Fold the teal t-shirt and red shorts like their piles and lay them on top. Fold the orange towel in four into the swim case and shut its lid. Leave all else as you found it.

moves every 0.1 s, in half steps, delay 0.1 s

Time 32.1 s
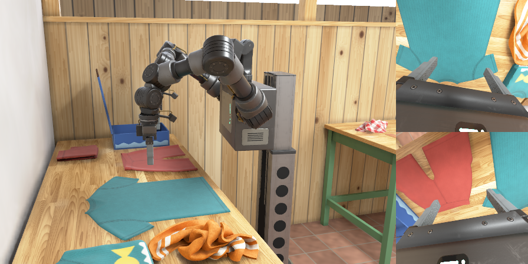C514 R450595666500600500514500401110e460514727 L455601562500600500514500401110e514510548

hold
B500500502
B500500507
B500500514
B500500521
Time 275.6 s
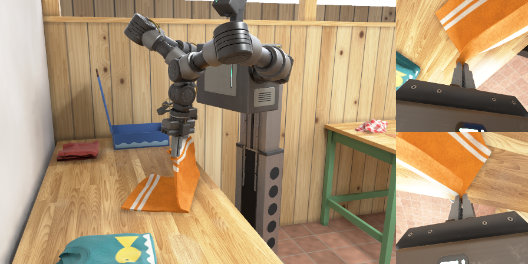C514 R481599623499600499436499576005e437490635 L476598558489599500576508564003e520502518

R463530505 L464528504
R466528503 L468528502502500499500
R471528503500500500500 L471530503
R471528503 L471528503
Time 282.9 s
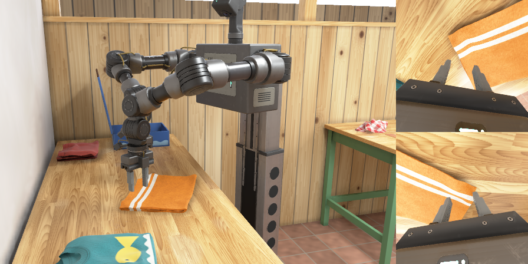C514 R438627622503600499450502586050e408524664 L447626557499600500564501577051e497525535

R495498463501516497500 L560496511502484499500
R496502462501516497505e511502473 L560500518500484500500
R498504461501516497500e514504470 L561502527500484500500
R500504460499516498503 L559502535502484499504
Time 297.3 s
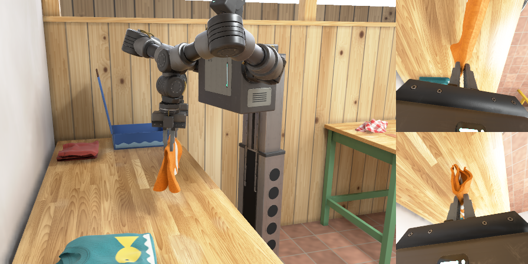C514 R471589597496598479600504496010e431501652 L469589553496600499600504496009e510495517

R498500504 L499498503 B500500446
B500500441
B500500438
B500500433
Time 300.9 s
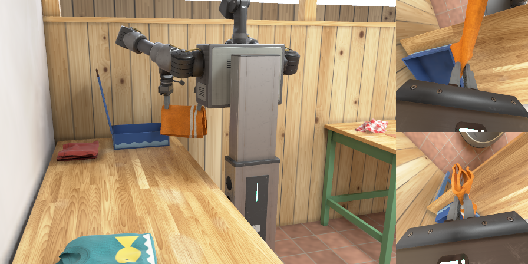C514 R499589744480598507480503402009e556501774 L455589752499600504480504402009e411495716

B508500513
R500498500500500500500 B518500528
R497500502 B528501543
L493504504499500498500 B535502555
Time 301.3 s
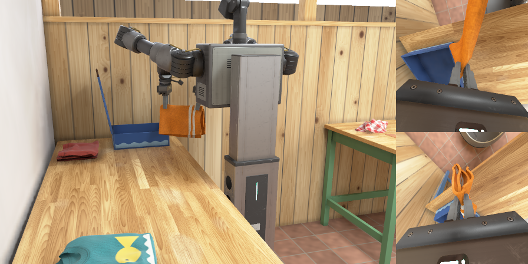C514 R493589745479598507485504401009e545501781 L449589752499600504485504401009e405495712

R492504503 B542502563
B546503568
R499500498500498500500 L499500498500498500500 B546503570
B545503569
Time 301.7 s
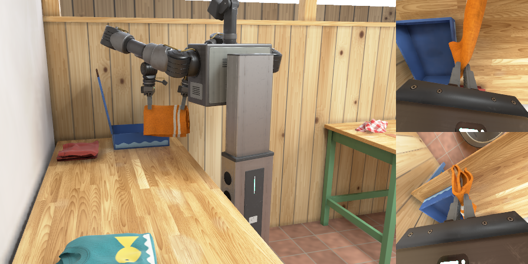C514 R468590751479598502505503400009e512501796 L424589748499600504505504400009e389495699

L501498497 B542503563
B537502555
B529501542
B520501529
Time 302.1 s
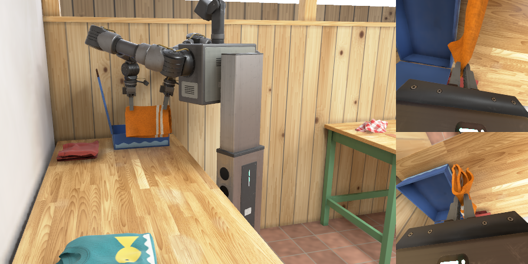C514 R446590751479598498523503403009e484501803 L403589740498600503524504403009e379495687

L507496500 B509501515
R509496499
hold
hold
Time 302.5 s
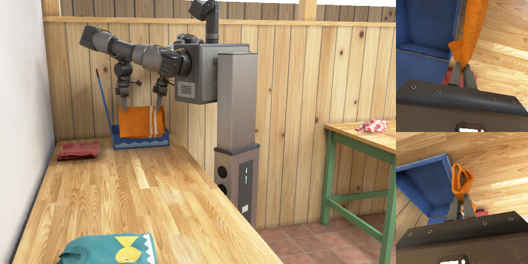C514 R442590750479598497527503404009e479501804 L399589738498600503527504404009e377495685

hold
L497502502
hold
hold
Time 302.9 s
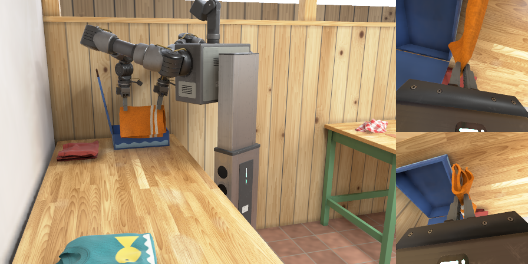C514 R442590750479598497527503404009e480501804 L399589738498600503527504404009e377495685

hold
hold
hold
B500500500
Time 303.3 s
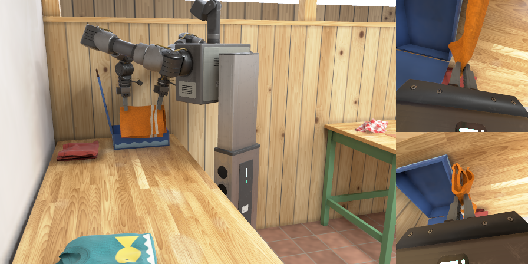C514 R442589750479598497527503404009e480501804 L400589738498600503527504404009e377495685

hold
hold
hold
hold
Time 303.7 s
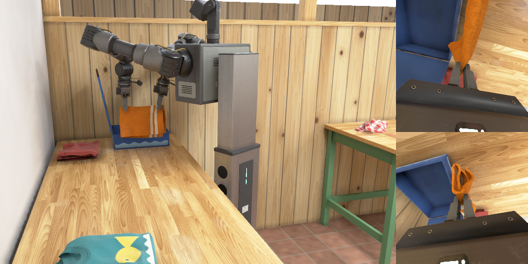C514 R442589750479598497527503404009e480501804 L399589738498600503527504404009e377495685

hold
hold
hold
hold
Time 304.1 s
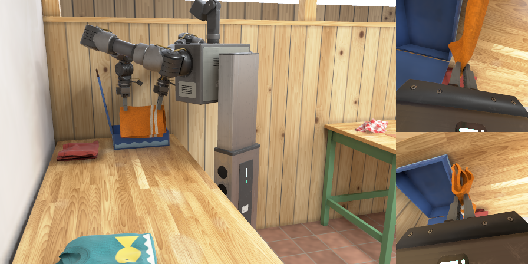C514 R442589750479598497527503404009e480501804 L399589738498600503527504404009e377495685

hold
hold
hold
hold
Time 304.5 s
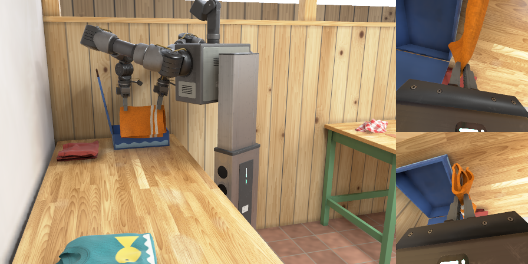C514 R442589750479598497527503404009e480501804 L399589738498600503527504404009e377495685

hold
hold
hold
hold
hold
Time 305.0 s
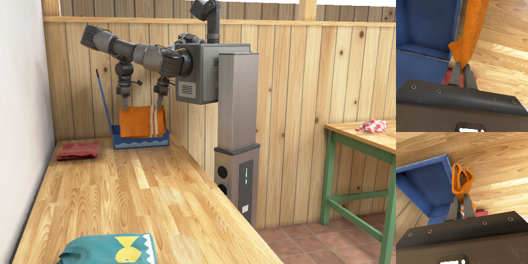C514 R442589750479598497527503404009e480501804 L399589738498600503527504404009e377495685

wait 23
R500502507 L498502508
R499504517 L498504518501500502500
R498506526503500501500 L498506526
R496508531 L498508530503500501500
